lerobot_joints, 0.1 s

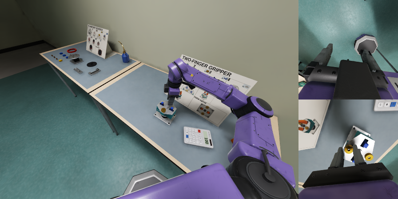R joints 78 57 115 111 39 133 110, 473 -240 917, 1 0 -100, -96 30 -1, 31. L joints 163 81 47 97 -3 -163 88, 400 482 1073, 0 0 -100, 0 -100 0, 94. Torso joints 648. Base. Head -15 48. Camera 128 -19 1362, 64 -17 -74, -26 -97 0
{"right_j1.pos": 77.7, "right_j2.pos": 57.5, "right_j3.pos": 114.5, "right_j4.pos": 110.6, "right_j5.pos": 39.4, "right_j6.pos": 132.9, "right_j7.pos": 109.7, "right_grip.pos": 33, "left_j1.pos": 163.2, "left_j2.pos": 81.2, "left_j3.pos": 46.6, "left_j4.pos": 96.8, "left_j5.pos": -3.2, "left_j6.pos": -162.9, "left_j7.pos": 88.3, "left_grip.pos": 100, "t1.pos": 648.1, "forward.pos": 0.0, "left.pos": 0.0, "turn_left.pos": 0.0, "pan.pos": -15.0, "tilt.pos": 48.0}

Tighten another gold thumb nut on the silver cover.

{"right_j1.pos": 82.2, "right_j2.pos": 58.6, "right_j3.pos": 108.8, "right_j4.pos": 110.6, "right_j5.pos": 44.4, "right_j6.pos": 128.3, "right_j7.pos": 79.1, "right_grip.pos": 32, "left_j1.pos": 162.9, "left_j2.pos": 81.1, "left_j3.pos": 46.8, "left_j4.pos": 96.7, "left_j5.pos": -3.4, "left_j6.pos": -162.6, "left_j7.pos": 88.0, "left_grip.pos": 100, "t1.pos": 647.9, "forward.pos": 0.0, "left.pos": 0.0, "turn_left.pos": 0.0, "pan.pos": -15.0, "tilt.pos": 48.1}
